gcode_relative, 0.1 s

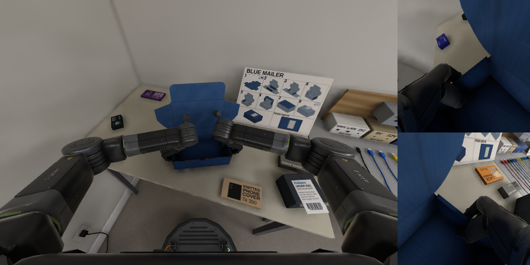R 478 -144 827, 12 21 -97, 29 -94 -16, 9, tips 17 23 124, 21 48 125, 5 47 124, -13 48 122, -27 50 109. L 447 121 824, 15 -11 -98, -8 -99 10, 8, tips 17 -31 123, 23 -56 126, 3 -53 126, -13 -50 122, -28 -51 110. Base. Head 0 49. Camera 82 -1 1410, 64 0 -77, 0 -100 0

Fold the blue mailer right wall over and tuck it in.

T1 G91 G1 X-0.1 Y-0.5 Z14.4 A1.1 B0.1 C-0.1 S17.9
T1 M100 (thumb) -0.5 -2.9 0.0
T1 M100 (index) 0.0 5.9 0.0
T1 M100 (middle) 0.0 6.3 0.5
T1 M100 (ring) 0.0 5.3 0.0
T1 M100 (little) -0.4 5.3 0.0
T2 G91 G1 X-0.1 Y0.2 Z14.7 A-1.0 B-0.2 C0.0 S16.1
T2 M100 (thumb) -0.4 3.8 0.0
T2 M100 (index) 0.3 -6.3 0.0
T2 M100 (middle) -0.5 -6.7 0.7
T2 M100 (ring) 0.0 -4.2 -0.1
T2 M100 (little) 0.0 -4.3 0.0
